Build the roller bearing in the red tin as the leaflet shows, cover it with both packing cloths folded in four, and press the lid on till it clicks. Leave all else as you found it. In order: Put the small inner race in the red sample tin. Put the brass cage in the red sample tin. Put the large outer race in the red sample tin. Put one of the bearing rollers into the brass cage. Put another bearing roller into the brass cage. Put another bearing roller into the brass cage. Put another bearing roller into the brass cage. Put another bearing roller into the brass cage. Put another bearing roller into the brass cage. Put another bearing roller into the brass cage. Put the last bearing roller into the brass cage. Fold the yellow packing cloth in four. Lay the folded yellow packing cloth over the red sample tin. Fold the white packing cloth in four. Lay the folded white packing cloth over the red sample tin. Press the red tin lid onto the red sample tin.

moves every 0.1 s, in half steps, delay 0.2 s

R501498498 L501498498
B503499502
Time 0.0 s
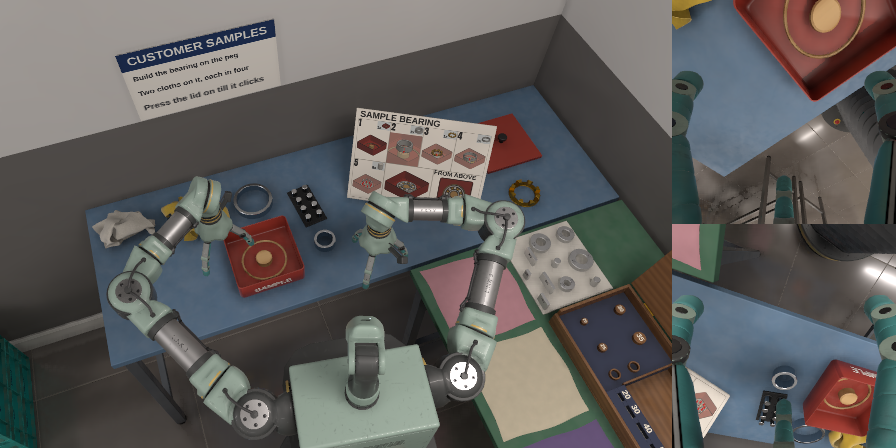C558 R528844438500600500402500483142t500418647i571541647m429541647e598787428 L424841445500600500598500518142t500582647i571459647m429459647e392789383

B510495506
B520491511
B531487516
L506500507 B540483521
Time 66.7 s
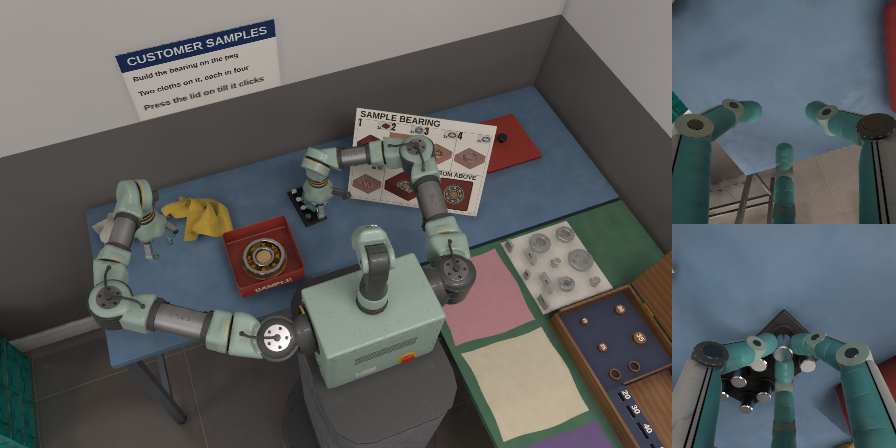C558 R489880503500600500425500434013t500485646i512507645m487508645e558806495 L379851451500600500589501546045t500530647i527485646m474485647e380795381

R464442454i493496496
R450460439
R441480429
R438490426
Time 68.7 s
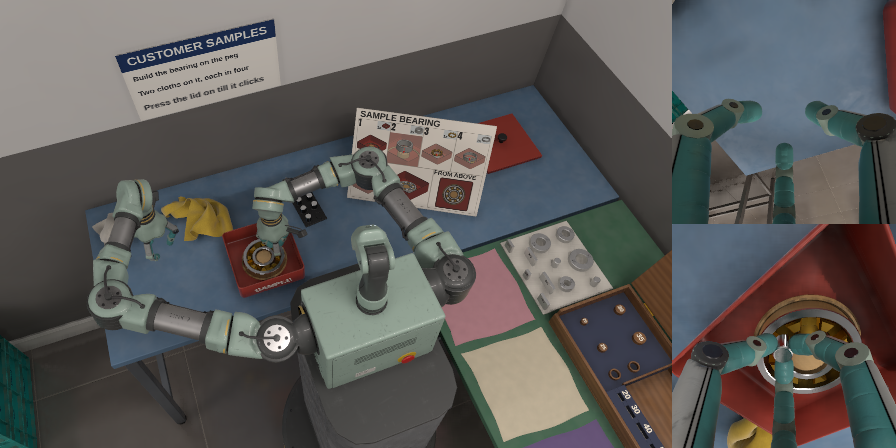C558 R457876466500600500425500434013t500485646i512507645m487507645e525805483 L379851451500600500589501546045t500530647i527485646m474485647e380795381

hold
R503498499
R502500501
R502502501
R504504501
R504506500
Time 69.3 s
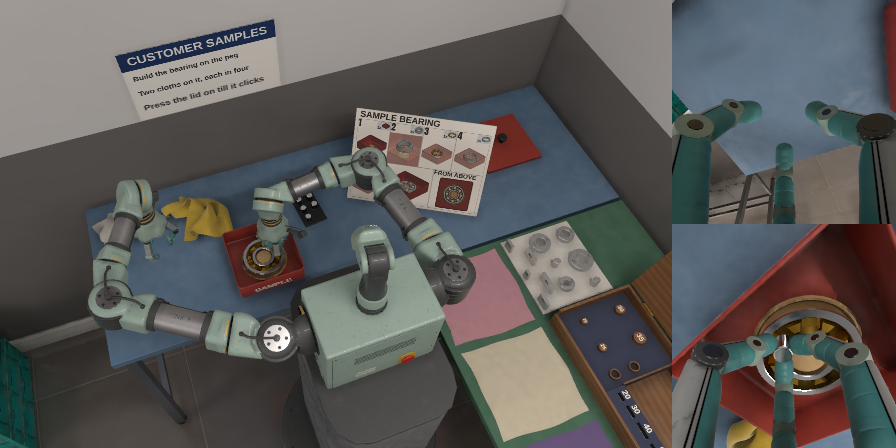C558 R457877467500600500425500434013t500485646i512507645m487507645e525805483 L379851451500600500589500546045t500530647i527485646m474485647e380795381

R504506500
R503508499
R503508499t500507497i494496497
R503508499
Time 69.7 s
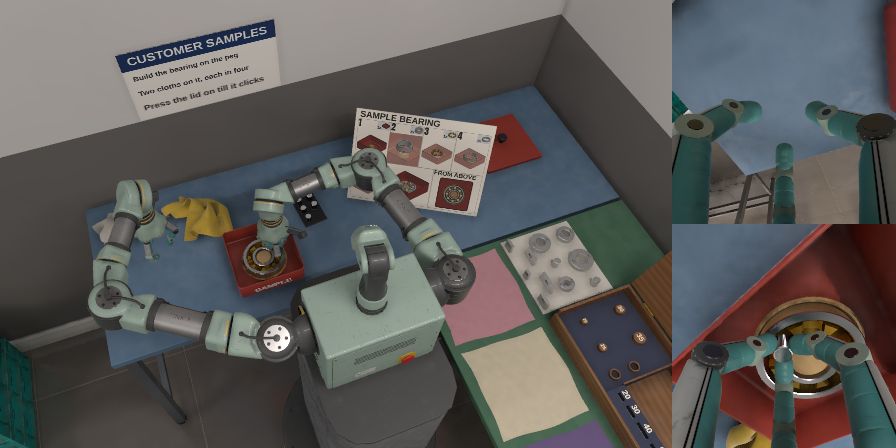C558 R458878467500600500425500434013t500485646i512507645m487507645e525806483 L379851451500600500589500546045t500530647i527485646m474485647e380795381

R503508499
R503506499
R503506499
R503504499
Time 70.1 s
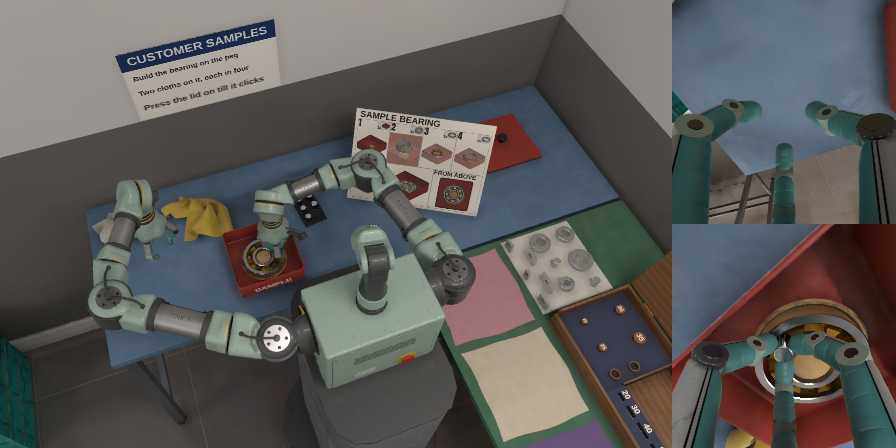C558 R458880467500600500425500434013t500485646i512507645m487507645e525808483 L379851451500600500589500546045t500530647i527485646m474485647e380795381

R503496499
hold
hold
hold
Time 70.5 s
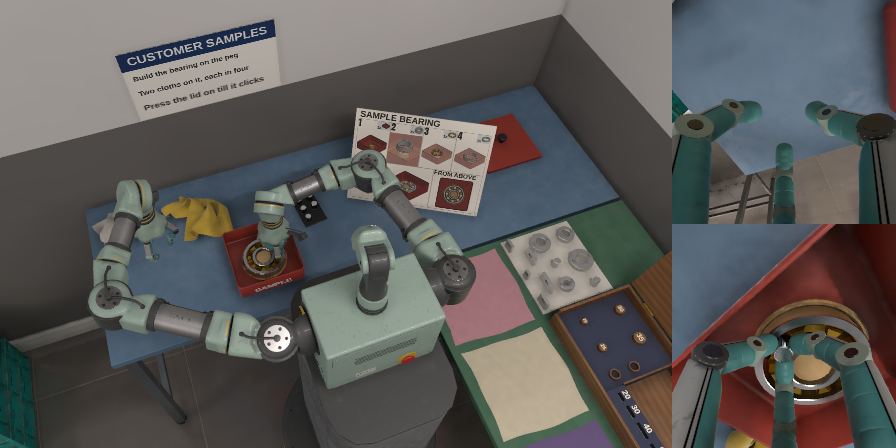C558 R458880467500600500425500434013t500485645i512507645m487508645e525808483 L379851451500600500589501546045t500530647i527485646m474485647e380795381

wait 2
R503498499t500504498i497498498m504497497
Rt500501500i499500500m501500500
Rt500499500i501501500m499501500
Rt500497500i502501500m498501500
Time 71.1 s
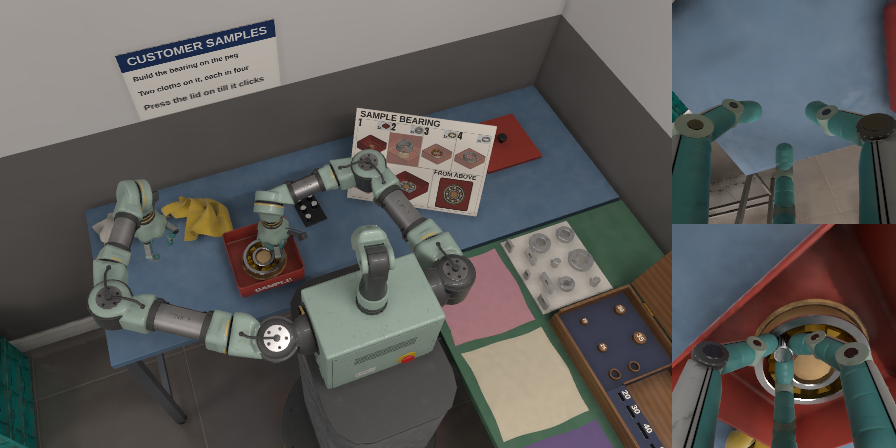C558 R458880467500600500425500434014t500485646i513507645m487508645e525808483 L379851451500600500589501546045t500530647i527485646m474485647e380795381

Rt500496500i503501500m497501500
Rt500496500i503501500m497501500
Rm497501500
Rt500498500i502502500
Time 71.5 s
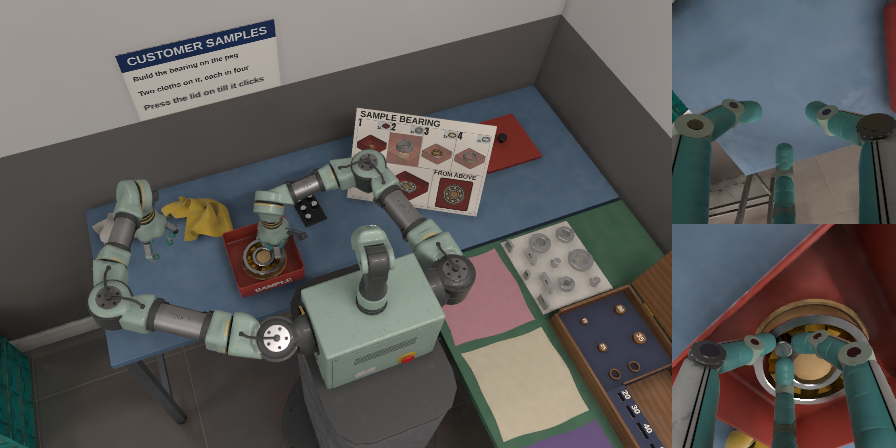C558 R457880467500600500425500434020t500481646i515508645m485509646e525808483 L379851451500600500589500546045t500530647i527485646m474485647e380795381

R503496499
R503494499t500499501i502501501m498501501
R503490499t500499501i502501501
R503486499
R503482499t500499500
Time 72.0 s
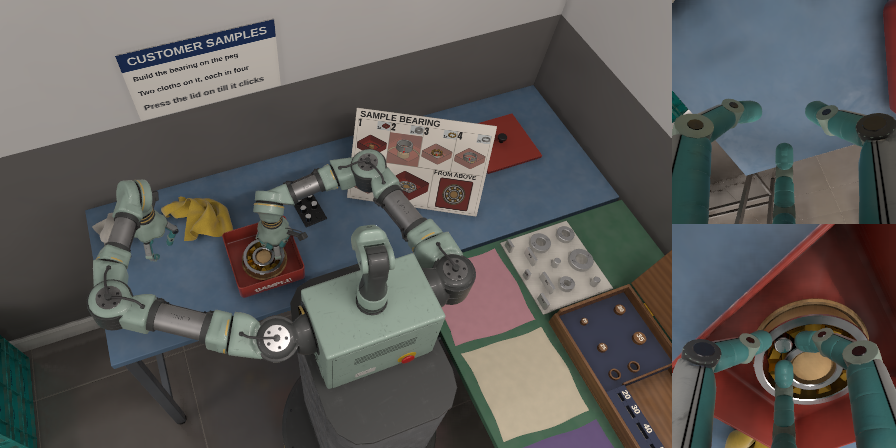C558 R457880467500600500425500434026t500479646i518510646m482510646e525807483 L379851451500600500589500546045t500530647i527485646m474485647e380795381

R503478499i501501500m499501500
R503478499
hold
R503490497
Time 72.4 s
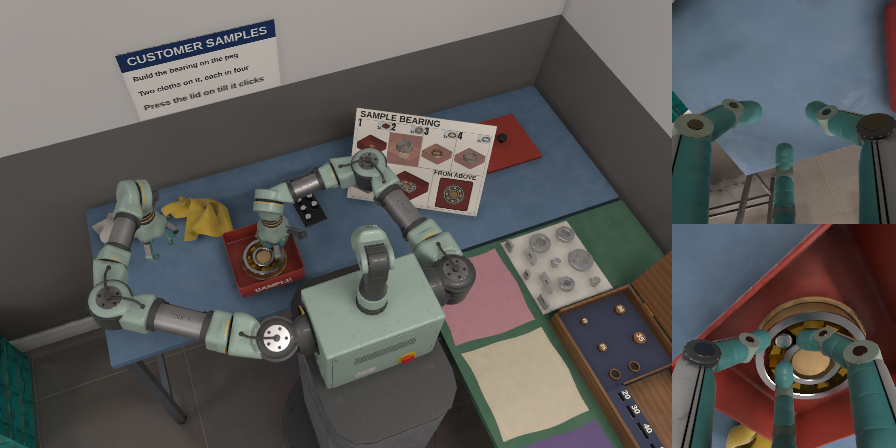C558 R457877467500600500425500434028t500478646i519511646m481511646e525806483 L379851451500600500589500546045t500530647i527485646m474485647e380795381

hold
hold
R503498499
hold
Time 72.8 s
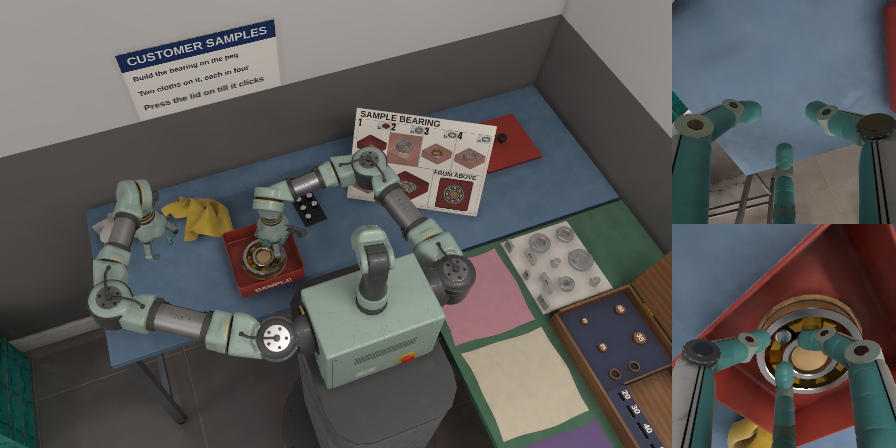C558 R457876467500600500425500434029t500477646i519511646m481512646e525805483 L379851451500600500589500546045t500530647i527485646m474485647e380795381

R503494499
R503486499
R506474502
R508466507
R518464520503502499500
R530468535
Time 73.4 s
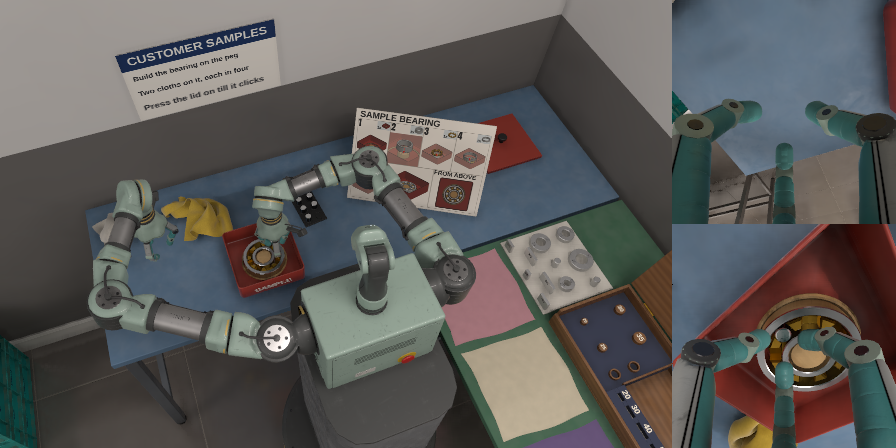C558 R458875467500600500425500434029t500477646i519511646m481512646e526804483 L379851451500600500589500546045t500530647i527485646m474485647e380795381

R543478552
R552488566500500500500
R561494578
R565496584
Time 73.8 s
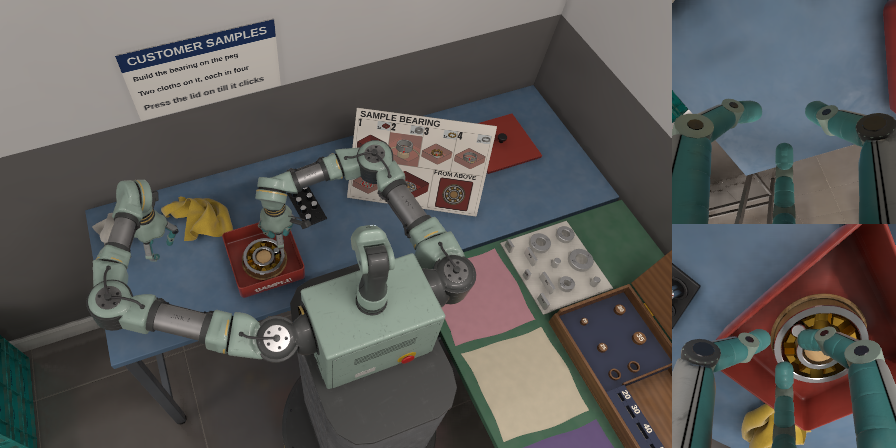C558 R462869473500600501424501435029t500477646i519511646m481512646e532800486 L379851451500600500589500546045t500530647i527485646m474485647e380795381

R566498586
R567500584
R561516578
R552536566
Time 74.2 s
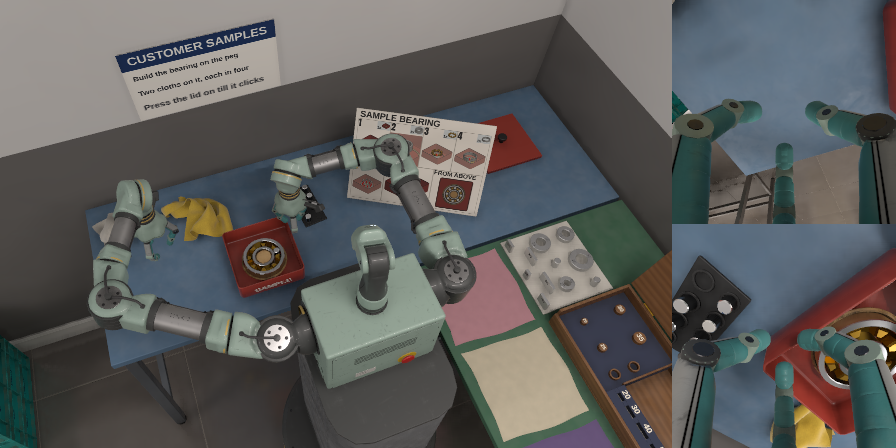C558 R472869488500600501424500435029t500477646i519511646m481512646e544799491 L379851451500600500589501546045t500530647i527485646m474485647e380795381

R536556546
R521564525
R510560508
R504552501
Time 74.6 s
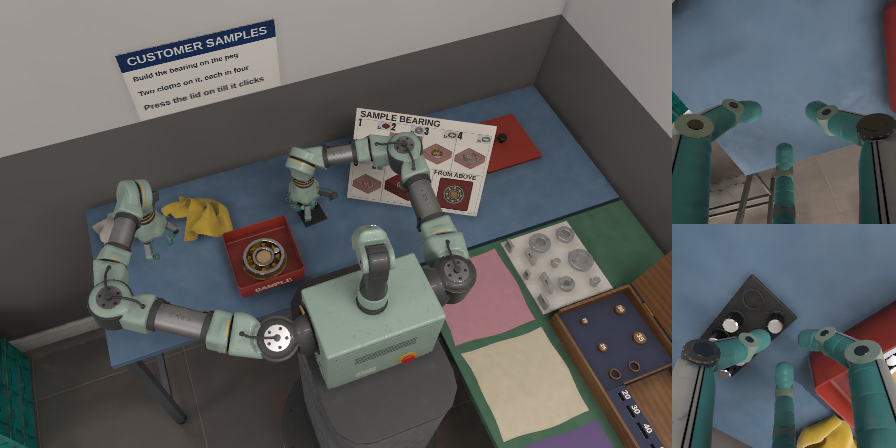C558 R480874498500600500424500435029t500477646i519511646m481512646e549802493 L379851451500600500589501546045t500530647i527485646m474485647e380795381

R503536497
R503524499
R503512497
hold
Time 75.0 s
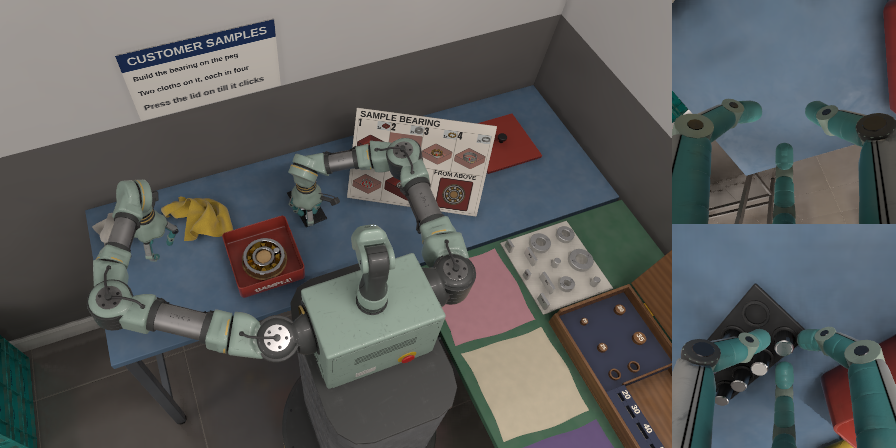C558 R481884499500600501424501435029t500477646i519511646m481512646e549809493 L379851451500600500589500546045t500530647i527485646m474485647e380795381

hold
hold
hold
Rt500503499i496498499m504497499
Rt500502500i499499500m501499500
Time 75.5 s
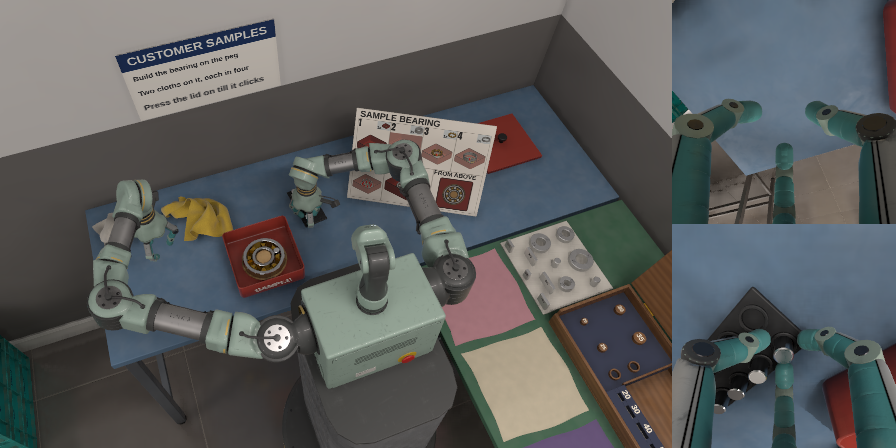C558 R481886499500600501424501435029t500477646i519511646m481512646e549809493 L379851451500600500589500546045t500530647i527485646m474485647e380795381

R501496498i498499499m502499499
Rt500504499i495497498m505497498
Rt500501500i500499500m501500500
Rt500503499i497498499m504498499
Rt500500501i501501502m498501502
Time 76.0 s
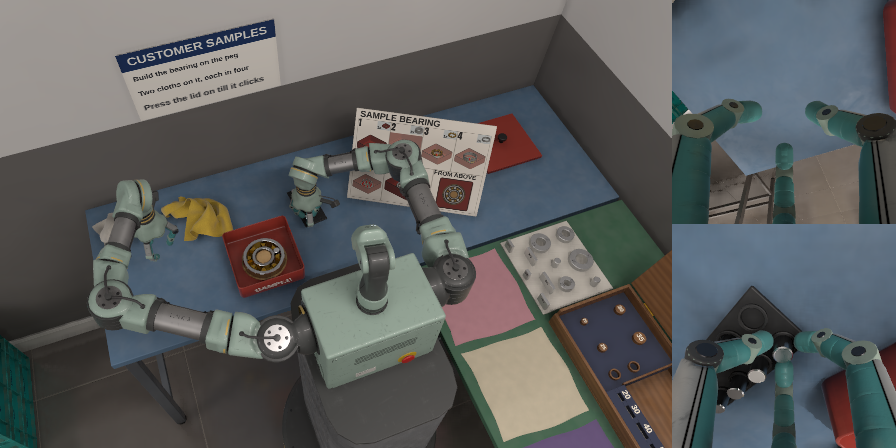C558 R480885499500600501424501435019t500482646i515509645m485509645e549809493 L379851451500600500589500546045t500530647i527485646m474485647e380795381

Rt500502500i498499500m502499500
Rt500500501i501501501m499500501
Rt500501500i499499500m502499500
Rt500504499i495497498m506497498
Rt500501500i499500500m500499500
Rt500504498i496498498m503498498
Rt500507497i493496497m507495496
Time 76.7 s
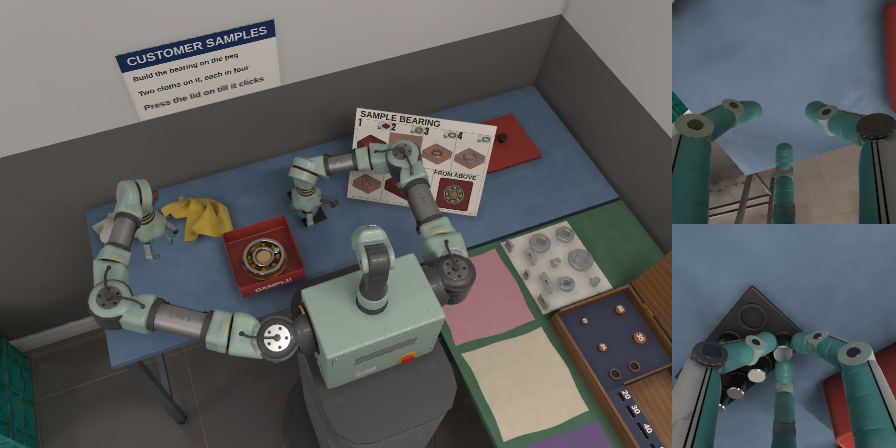C558 R480885499500600501424501435015t500484646i513508645m487508646e549809493 L379851451500600500589500546045t500530647i527485646m474485647e380795381

Rm508495496
hold
Ri494496497
hold
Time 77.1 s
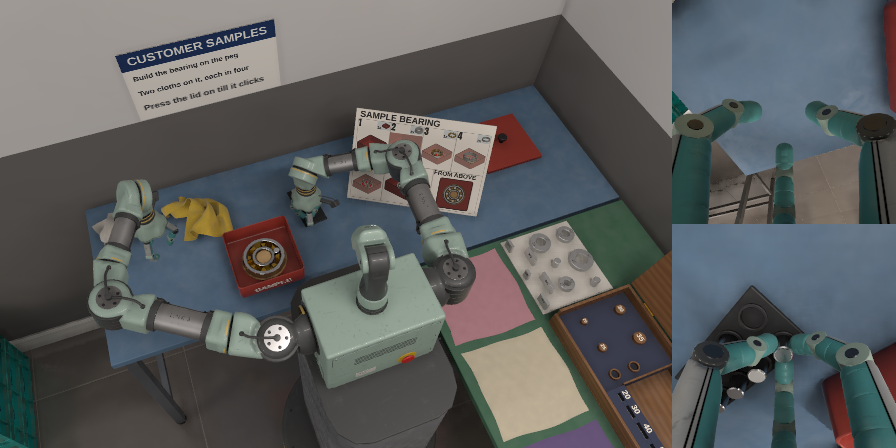C558 R480885499500600501424501435013t500485646i512507645m487508645e549809493 L379851451500600500589500546045t500530647i527485646m474485647e380795381

hold
Rt500504498i496497497m506497497
Ri496497498m505497498
hold
Ri496498498
hold
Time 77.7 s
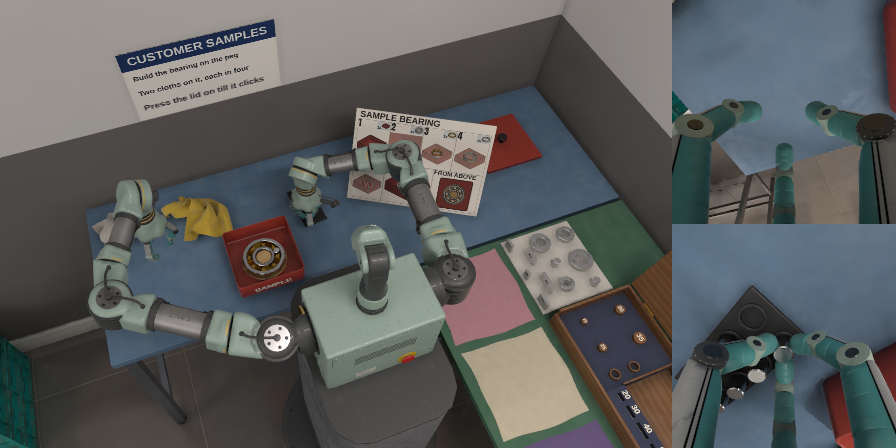C558 R480885499500600501424501435014t500485646i513507645m487508645e549809493 L379851451500600500589500546045t500530647i527485646m474485647e380795381

R503496499
R503492499
R503486499
R503474499
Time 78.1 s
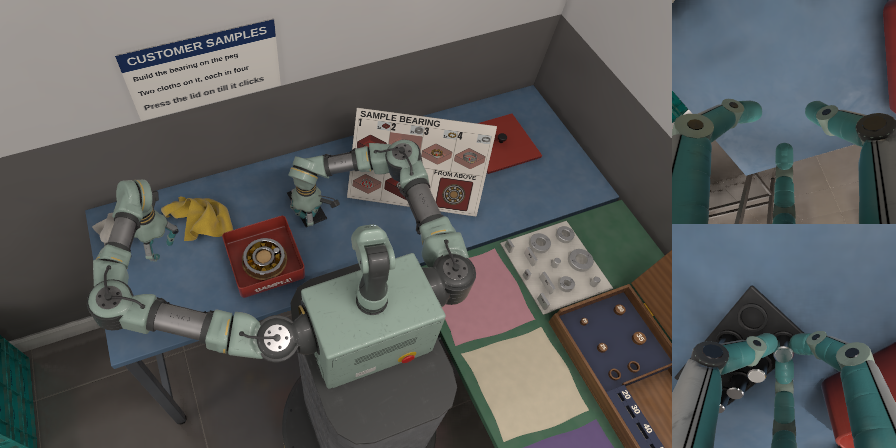C558 R480885499500600501424501435014t500485646i513507645m487508646e549809493 L379851451500600500589500546045t500530647i527485646m474485647e380795381

R503464497
R501450496
R500440496
R490432488
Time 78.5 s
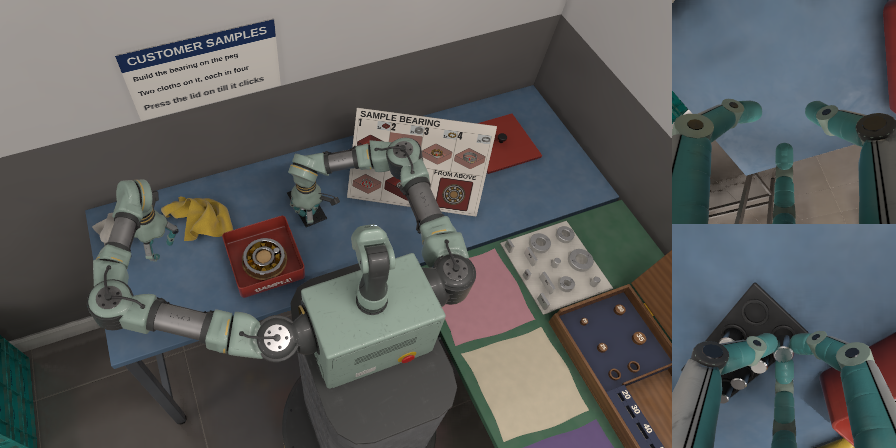C558 R480882499500600501424501435014t500485646i513507645m487508646e549807493 L379851451500600500589500546045t500530647i527485646m474485647e380795381

R477430475
R460442459
R444458445
R434478437
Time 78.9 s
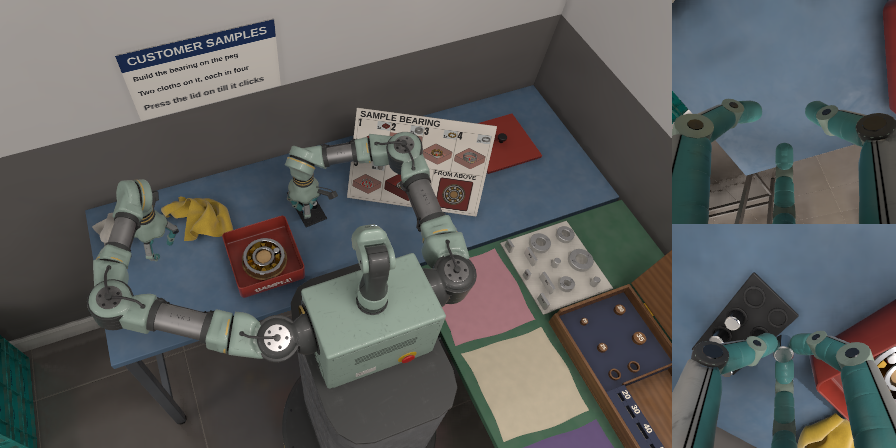C558 R478871496500600501424501435014t500485646i513507645m487508646e548801492 L379851451500600500589501546045t500530647i527485646m474485647e380795381

R431490434
R431494434
R431496432
R431498432
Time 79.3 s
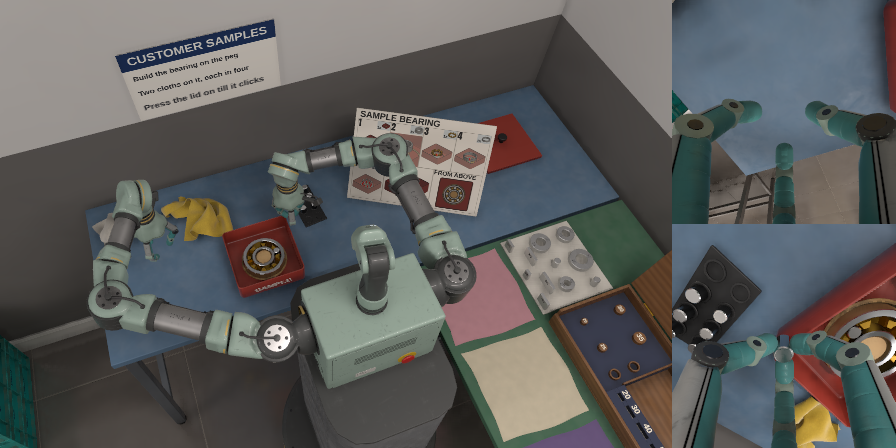C558 R465867485501600501424501435014t500485646i513507645m487508646e535798488 L379851451500600500589500546045t500530647i527485646m474485647e380795381

R434504435
R447518448
R463534463
R482542479
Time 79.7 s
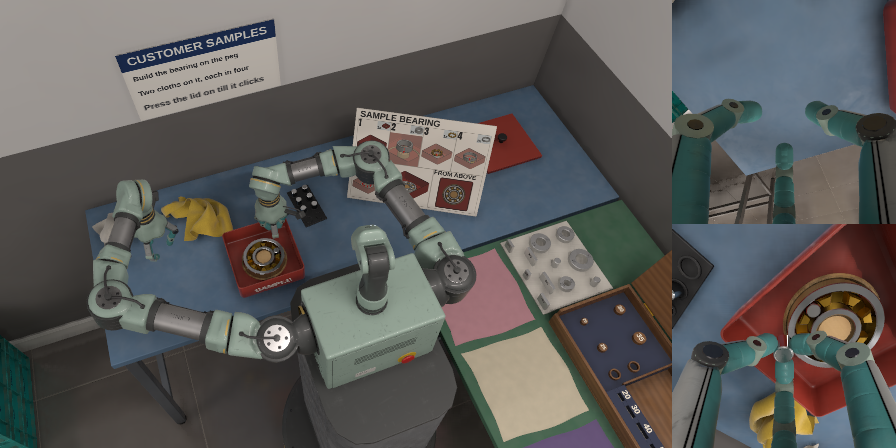C558 R454868474501600501424501435014t500485646i513507645m487508646e524799482 L379851451500600500589500546045t500530647i527485646m474485647e380795381

R493542489
R501532496
R503522499
R503512499
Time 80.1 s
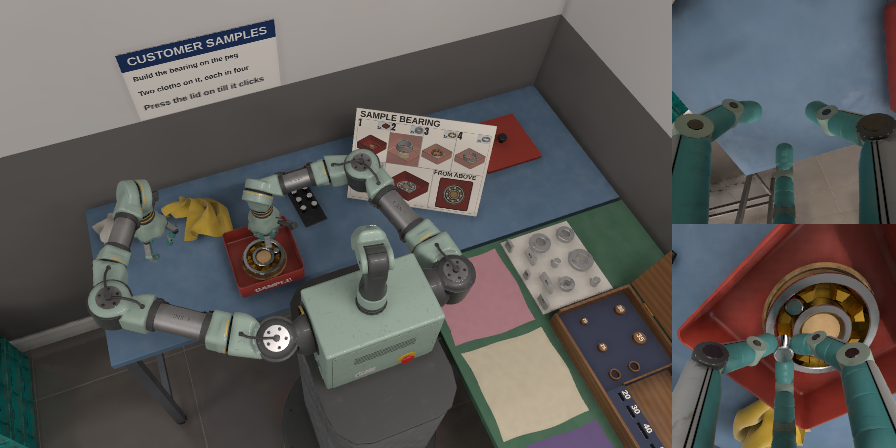C558 R451875472501600501424501435014t500485646i513507645m487508646e521803480 L379851451500600500589501546045t500530647i527485646m474485647e380795381

Rm505496497
hold
hold
hold
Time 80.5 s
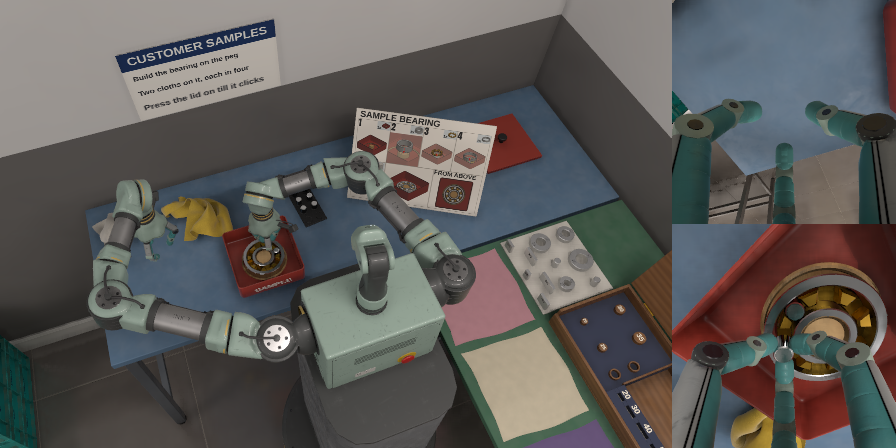C558 R451877472500600501424501435014t500485646i513507645m487508645e520806480 L379851451500600500589500546045t500530647i527485646m474485647e380795381

R503498499
hold
R503500499
R503502499i495497498m506496497
R503506499
R503506499
R503506499
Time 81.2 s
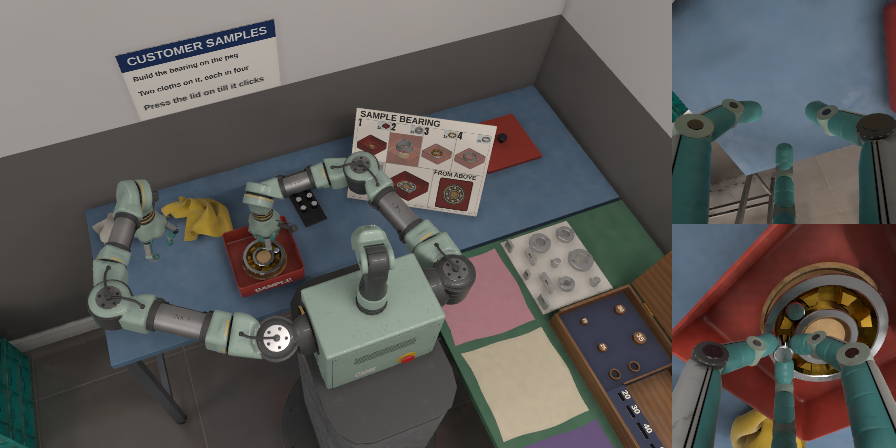C558 R451878472500600501424501435014t500485646i513507645m487508645e520806480 L379851451500600500589500546045t500530647i527485646m474485647e380795381

R503506499
R503504499
R503504499
hold
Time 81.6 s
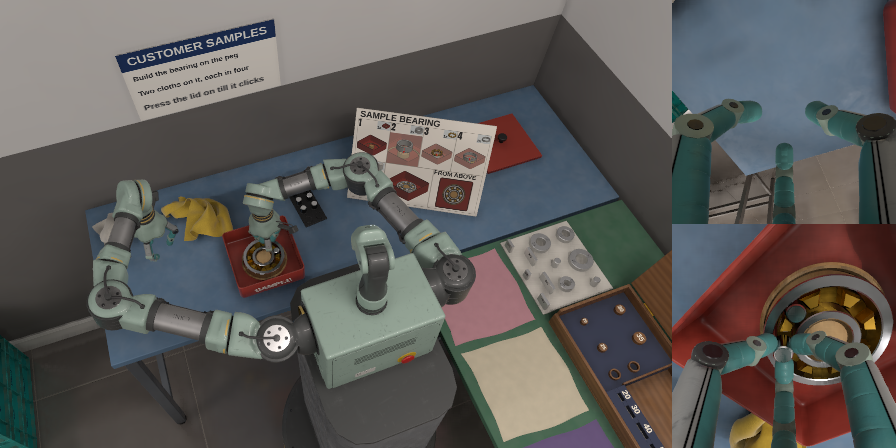C558 R451880472500600501424501435014t500485646i513507645m487508645e520807480 L379851451500600500589500546045t500530647i527485646m474485647e380795381

hold
hold
Rt500504499i496497498m505496497
Rt500501499i498499499m502499499
Rt500499500i501500500m499500500
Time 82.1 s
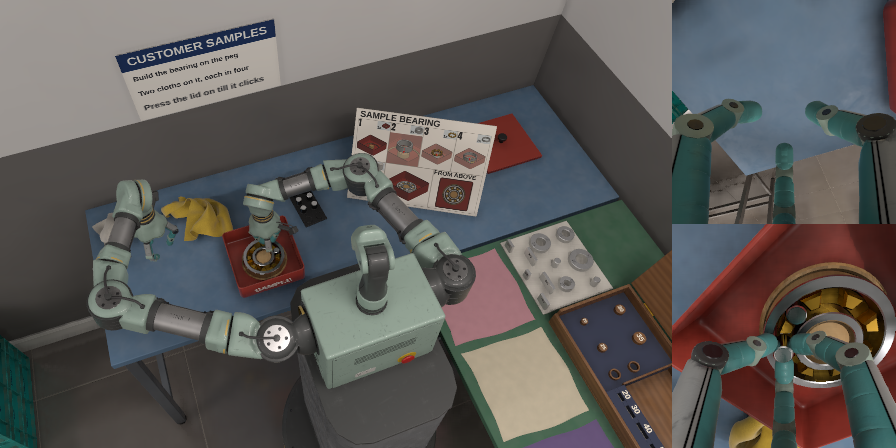C558 R451880472500600501424501435014t500485646i513507645m487508645e520808480 L379851451500600500589500546045t500530647i527485646m474485647e380795381

Rt500498500i502501500m498501500
Rt500497500i503502500m497502500
Rt500496500i503502500m497502500
hold
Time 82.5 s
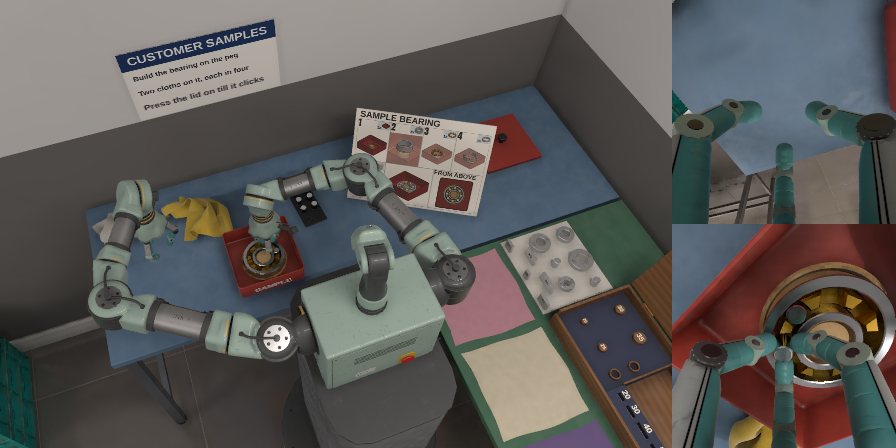C558 R451880472500600501424501435017t500483646i514508645m486509646e520808480 L379851451500600500589500546045t500530647i527485646m474485647e380795381

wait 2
R503496499
R503494499
R503490499
R503484497t500499500i502501500m499501500
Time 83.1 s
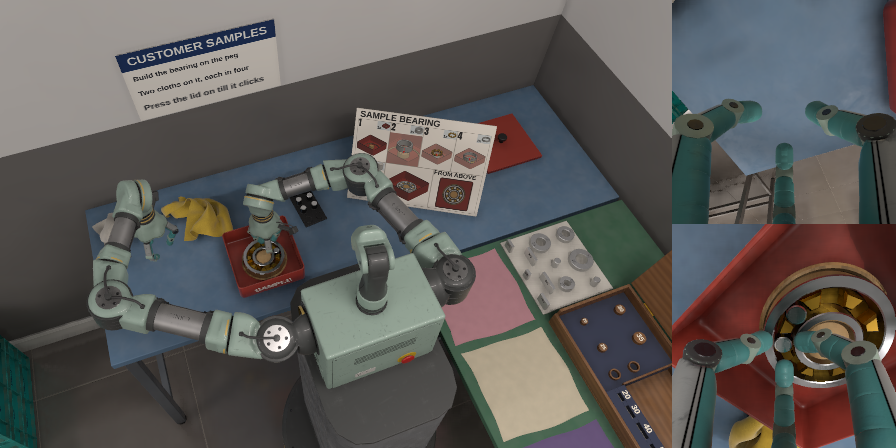C558 R451880472500600501424501435023t500480646i517510645m483510646e520808480 L379851451500600500589501546045t500530647i527485646m474485647e380795381

R503474497t500498501i502501501m498501501
R504464500i502501501
R511452506i502501501
R518448515m499500500
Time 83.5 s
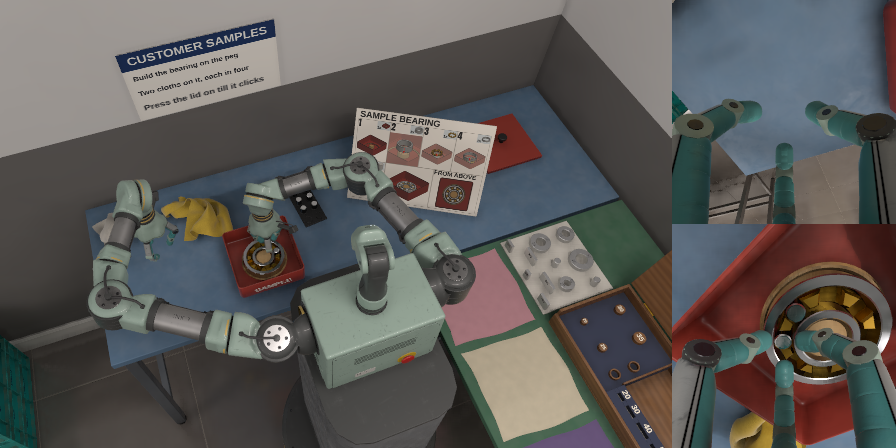C558 R451878472500600501424501435026t500478646i518510646m482511646e520805480 L379851451500600500589501546045t500530647i527485646m474485647e380795381

R532456533
R547470552
R561484565
R569492573
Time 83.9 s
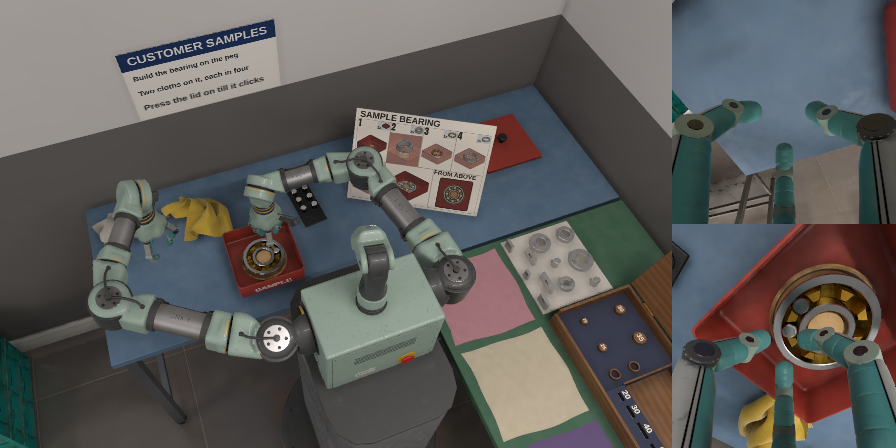C558 R454870475500600501424501435028t500478647i519511646m481511646e525800483 L379851451500600500589500546045t500530647i527485646m474485647e380795381

R572496576
R574496577
R573496578
R573498578
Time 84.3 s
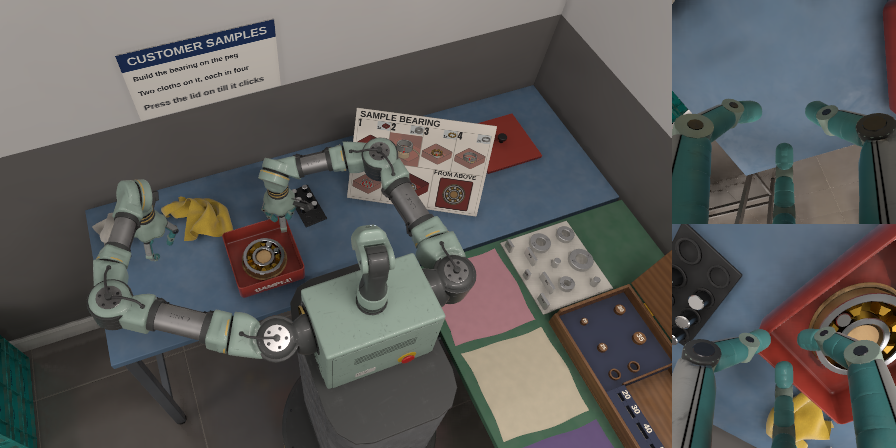C558 R463869486500600501424500435029t500478647i519511646m481511646e533799487 L379851451500600500589501546045t500530647i527485646m474485647e380795381

R573500578
R572502576
R566518569
R556538557
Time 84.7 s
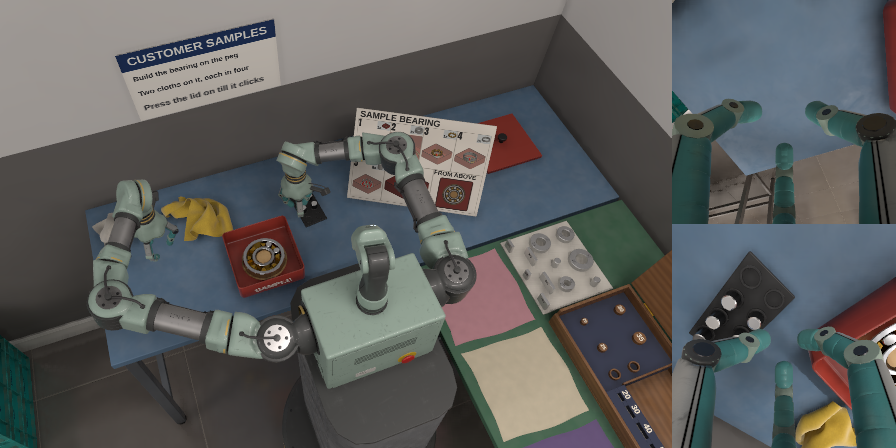C558 R476869501500600501424500435029t500478647i519511646m481511646e547799492 L379851451500600500589500546045t500530647i527485646m474485647e380795381

R537556537
R523562519
R509556505
R506548500
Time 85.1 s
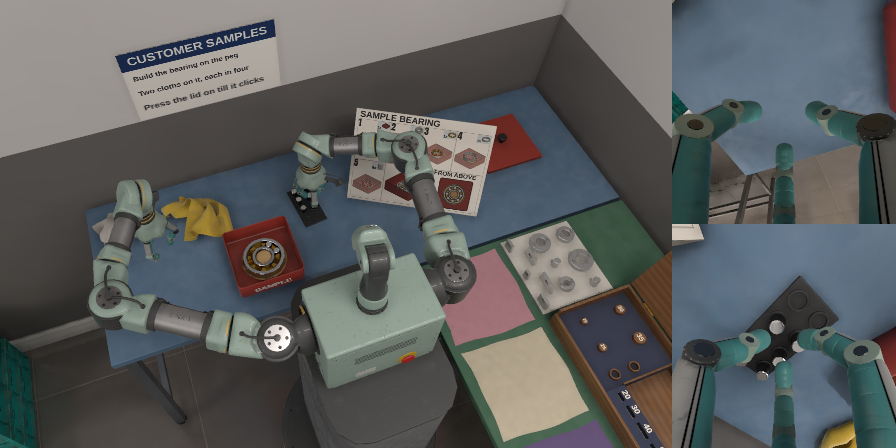C558 R485876511500600500424500435029t500478647i519511646m481511646e552804493 L379851451500600500589501546045t500530647i527485646m474485647e380795381

R503534499
R503524499
hold
hold
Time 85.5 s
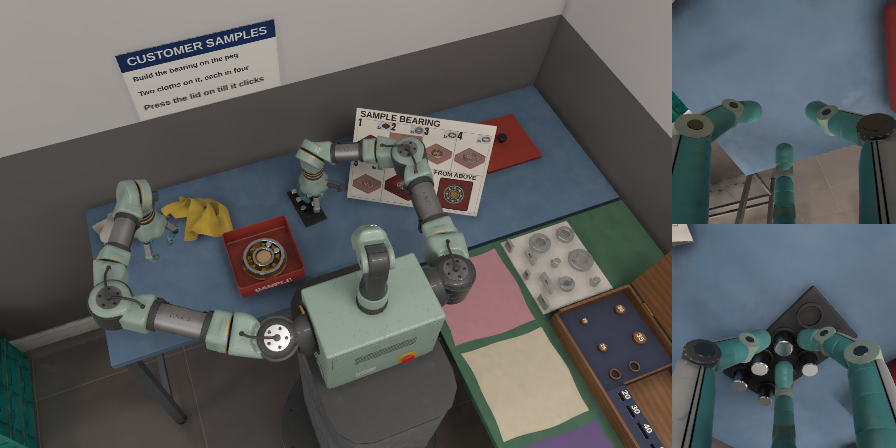C558 R485884511500600501424501435029t500478647i519511646m481511646e552809494 L379851451500600500589500546045t500530647i527485646m474485647e380795381

R501500498
hold
hold
hold
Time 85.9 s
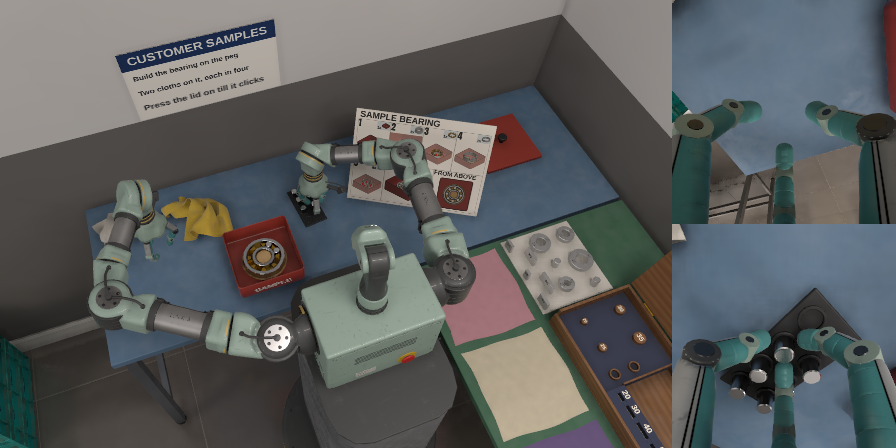C558 R485885511500600501424501435029t500478647i519511646m481511646e552809494 L379851451500600500589500546045t500530647i527485646m474485647e380795381

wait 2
Rt500501500i499499500m501499500
Rt500505499i494497498m506497498
Rt500501500i499499500m501500500
Rt500504498i495497498m505497498
Rt500501501i500500501m499500501
Rt500503499i497499499m503498499
Rt500505498i494497497m506497497
Rt500499500i500500501m500500501
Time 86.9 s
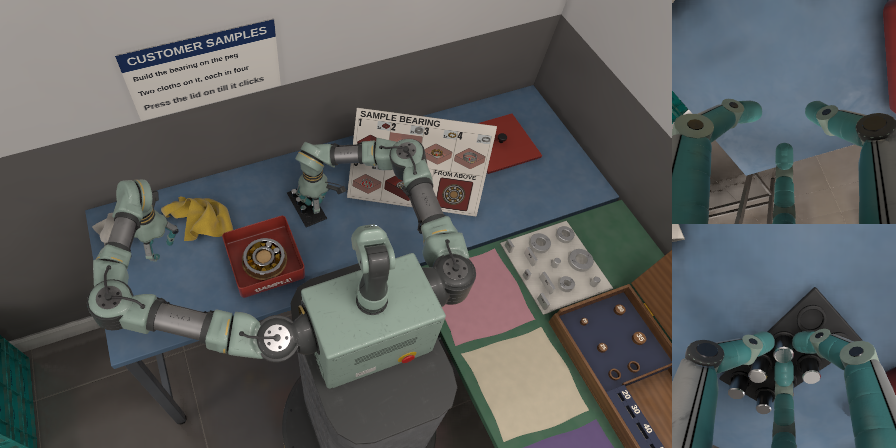C558 R485885511500600501424501435019t500482646i515509645m485509645e552809494 L379851451500600500589500546045t500530647i527485646m474485647e380795381

Rt500502500i498499500m502499500
Rt500505498i494496497m506497497
Rt500508497i491495495m509495495
hold
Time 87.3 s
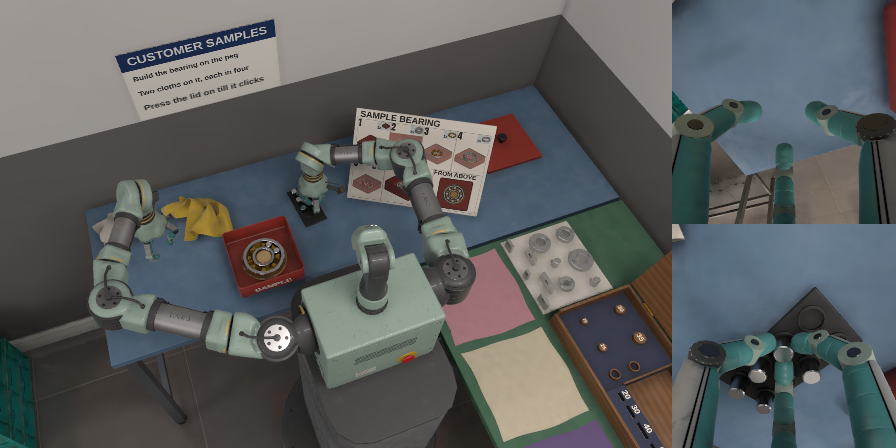C558 R485885511500600501424501435016t500484645i514508646m486508646e552809494 L379851451500600500589501546045t500530647i527485646m474485647e380795381

hold
hold
hold
hold
hold
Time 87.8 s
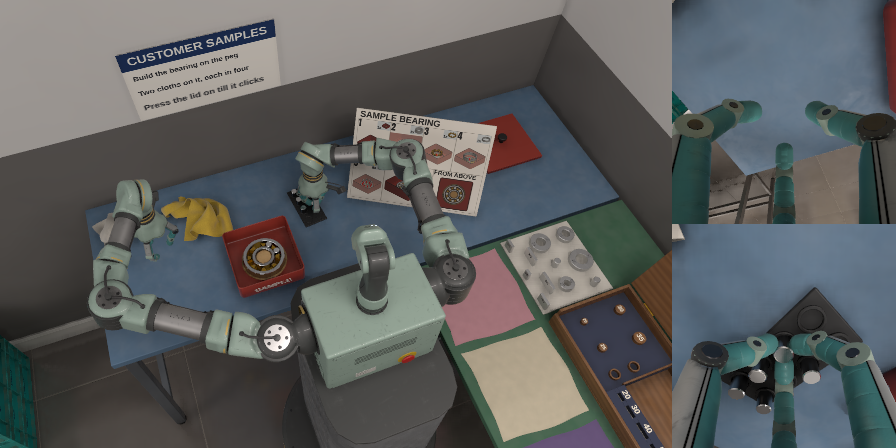C558 R485885511500600501424501435013t500485645i512508645m487508645e552809494 L379851451500600500589500546045t500530647i527485646m474485647e380795381

hold
R501492498
R503484499
R503472499
R503460497
R501446496
R500436494
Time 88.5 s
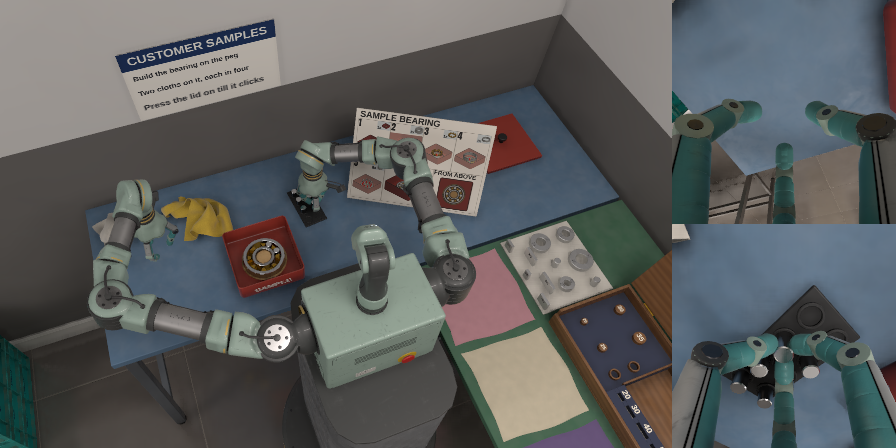C558 R485882511500600501424501435013t500485645i512508645m487508645e552807494 L379851451500600500589500546045t500530647i527485646m474485647e380795381

R494428481
R486428463
R474444439
R463464422
